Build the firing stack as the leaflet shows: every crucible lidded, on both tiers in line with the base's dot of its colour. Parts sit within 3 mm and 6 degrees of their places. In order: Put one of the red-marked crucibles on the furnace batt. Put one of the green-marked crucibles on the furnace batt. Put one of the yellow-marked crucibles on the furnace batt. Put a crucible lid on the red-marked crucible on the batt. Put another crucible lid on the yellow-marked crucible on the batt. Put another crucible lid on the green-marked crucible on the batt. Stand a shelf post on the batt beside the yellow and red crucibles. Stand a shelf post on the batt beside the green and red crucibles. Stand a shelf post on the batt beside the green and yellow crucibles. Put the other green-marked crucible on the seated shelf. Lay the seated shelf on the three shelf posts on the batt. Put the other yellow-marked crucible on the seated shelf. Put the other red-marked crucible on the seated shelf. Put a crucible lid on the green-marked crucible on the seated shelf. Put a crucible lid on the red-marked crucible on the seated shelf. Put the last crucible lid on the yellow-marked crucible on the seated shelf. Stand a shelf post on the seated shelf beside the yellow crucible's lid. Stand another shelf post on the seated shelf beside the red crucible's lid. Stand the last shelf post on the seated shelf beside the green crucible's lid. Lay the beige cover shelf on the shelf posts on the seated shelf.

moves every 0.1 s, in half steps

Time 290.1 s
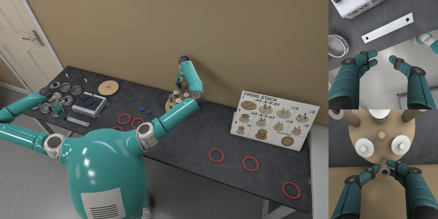C552 R521767506500600500406500535014t500484646i512515647m488516646e533715433 L317772454500600500568500426026t500522645i512479647m488479646e274709393

R500510500
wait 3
R500502500t500502499i500499499m500498499
R500504500t500501500i500499500m500499500
Rt500498500i500502500m500502500
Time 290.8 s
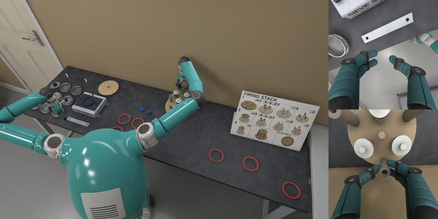C552 R521768506500600500406500535015t500484646i512515647m488516646e533715433 L317772454500600500568500426026t500522645i512479647m488479646e274709393

Rt500497500i500503500m500503500
Rt500496500i500505500m500504500
Rt500494500i500506500m500506500
Ri500504500m500503500
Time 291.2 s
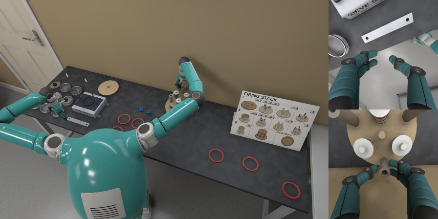C552 R521768506500600500406500535025t500478646i512521647m488521646e533715433 L317772454500600500568500426026t500522645i512479647m488479646e274709393

hold
R500488500
R500460500
R487444503
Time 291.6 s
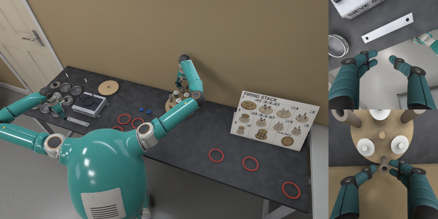C552 R521762506500600500407500536028t500477646i512522647m488522646e532714433 L317772454500600500568500426026t500522645i512479647m488479646e274709393

R460452509
R431470516
R411486518
R402496519
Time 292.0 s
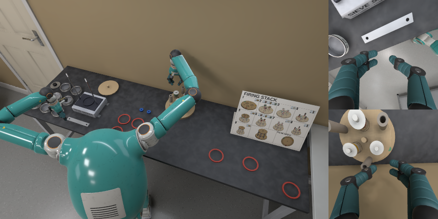C552 R505757510500600500407500536028t500477646i512522647m488522646e528713439 L317772454500600500568500426026t500522645i512479647m488479646e274709393

R401500520e462494541
R401502520e458494543
R400504519
R400506519
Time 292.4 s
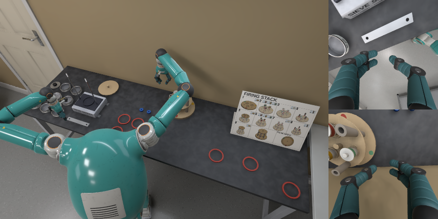C552 R483757514500600500406500535028t500477646i512522647m488522646e519713449 L317772454500600500568500426026t500522645i512479647m488479646e274709393

R401508520
R401510520500500500500
R402514519
R404516520e434500537
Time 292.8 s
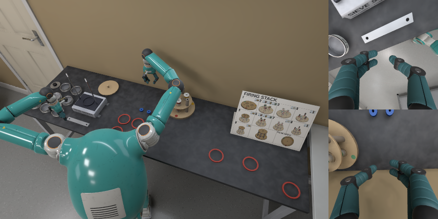C552 R461760519500600500406500535028t500477646i512522647m488522646e506715459 L317772454500600500568500426026t500522645i512479647m488479646e274709393

R404518520
R404520520
R404526520
R405530519
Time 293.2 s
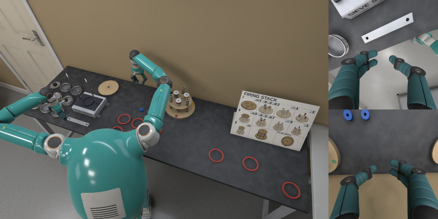C552 R440765523500600500406500535028t500477646i512522647m488522646e489716466 L317772454500600500568500426026t500522645i512479647m488479646e274709393

R405536519
R411542518
R422550517
R437554514
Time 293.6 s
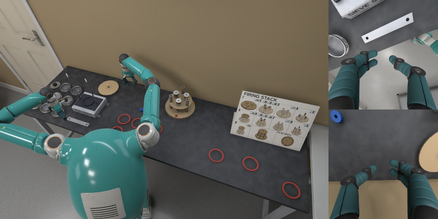C552 R422775527500600500406500535028t500477646i512522647m488522646e471722470 L317772454500600500568500426026t500522645i512479647m488479646e274709393

R458554507e458520504
R479544504
R493522502
hold
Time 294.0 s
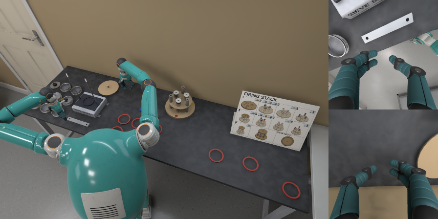C552 R417782528500600500406500535028t500477646i512522647m488522646e465726471 L317772454500600500568500426026t500522645i512479647m488479646e274709393

R500500500
hold
R500500500
B502504500
B506510500
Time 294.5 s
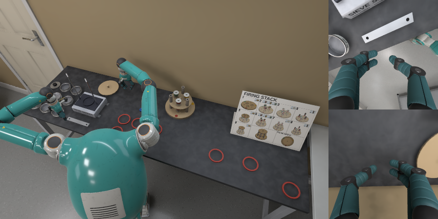C552 R417782528500600500406500535028t500477646i512522647m488522646e464726471 L316772454499600500568501426026t500522645i512479647m488479646e274709393

B509517500
B512523500
B515527500
B517530500
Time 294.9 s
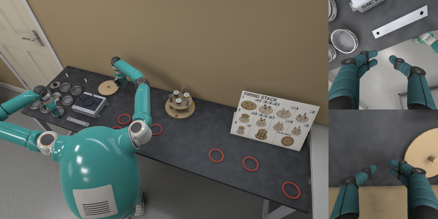C552 R405782533500600500406500535028t500477646i512522647m488522646e454725475 L305772459500600500568501426026t500522645i512479647m488479646e264709397

B518532500
B518534500
B519535500
B519534500
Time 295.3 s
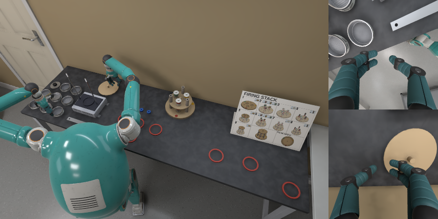C552 R389782539500600500406500535028t500477646i512522647m488522646e439725481 L289772465500600500568500426026t500522645i512479647m488479646e248709403

B518532500
B516529500
B513525500
B511521501
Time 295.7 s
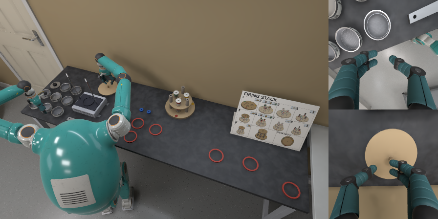C552 R376782545500600500406500535028t500477646i512522647m488522646e425725487 L275772470500600500568500426026t500522645i512479647m488479646e234709409

B508516501
B505510500
hold
hold
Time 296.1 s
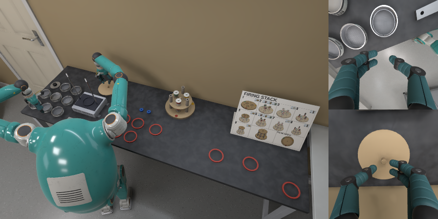C552 R372782546500600500406500535028t500477646i512522647m488522646e419725489 L271772472500600500568500426026t500522645i512479647m488479646e229709411

hold
hold
hold
R496532502t500505499i500496500m500497500
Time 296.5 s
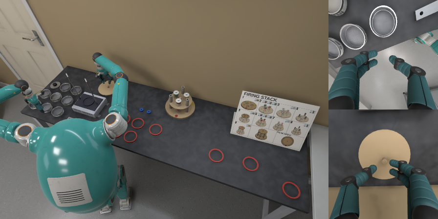C552 R372783546500600500406500535028t500477646i512522647m488522646e420725488 L272772471500600500568500426026t500522645i512479647m488479646e229709410

R496560502t500504499i500498500m500498500
R497558503t500511496i500493498m500493498
R499538502t500504500i500495500m500496500
R500520500t500502501
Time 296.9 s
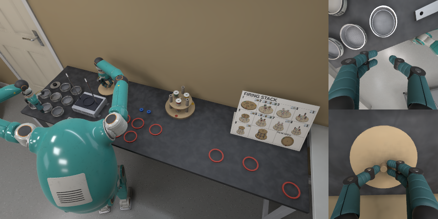C552 R372794546500600500406500535015t500484644i512516646m488516646e419732489 L272772472500600500568500426026t500522645i512479647m488479646e229709411

R500508500t500496502i500497501m500498501
Ri500496501m500496501
Ri500495500
Ri500494500m500495500
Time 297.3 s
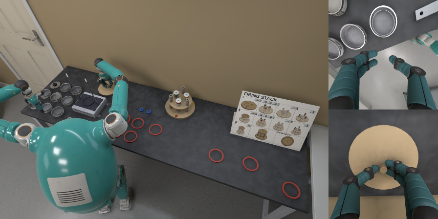C552 R372794546500600500406500535014t500481646i512511647m488513647e419732489 L272772472500600500568500426026t500522645i512479647m488479646e229709411

Rt500499500i500494500m500494500
Ri500494500m500494500
Ri500499500m500494500
Rt500506498i500496498m500497498
